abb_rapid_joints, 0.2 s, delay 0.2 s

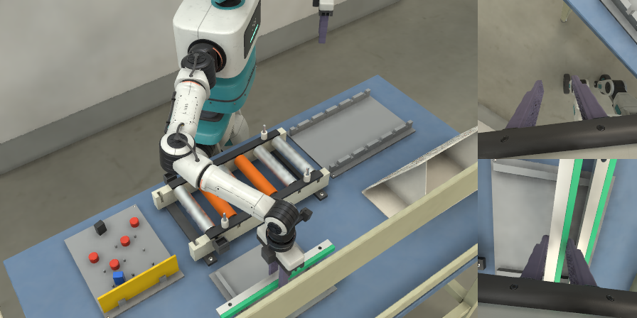R joints 92 85 -98 68 -88 84 114, 376 -656 59, 0 0 -100, 76 -65 0, 31. L joints 118 73 -105 130 -77 94 -115, 331 296 159, 0 0 -100, 16 -99 0, 52. Torso joints 380. Base. Camera 481 -1326 1248, -19 65 -74, 97 26 -2
T_ROB_R: MoveAbsJ [92.2,85.1,-98.2,68.1,-87.6,84.4,113.7], vmax, fine, tool0;
T_ROB_R: g_MoveTo 30.6;
T_ROB_L: MoveAbsJ [117.8,73.3,-105.2,129.9,-76.6,93.9,-114.7], vmax, fine, tool0;
T_ROB_L: g_MoveTo 51.9;
Set_torso [380.4];
Set_base [0.0,0.0,0.0];

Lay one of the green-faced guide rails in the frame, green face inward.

T_ROB_R: MoveAbsJ [95.6,85.4,-94.4,68.3,-90.0,91.2,113.9], vmax, fine, tool0;
T_ROB_R: g_MoveTo 21.3;
T_ROB_L: MoveAbsJ [117.8,73.4,-105.2,129.9,-76.6,93.9,-114.7], vmax, fine, tool0;
T_ROB_L: g_MoveTo 51.4;
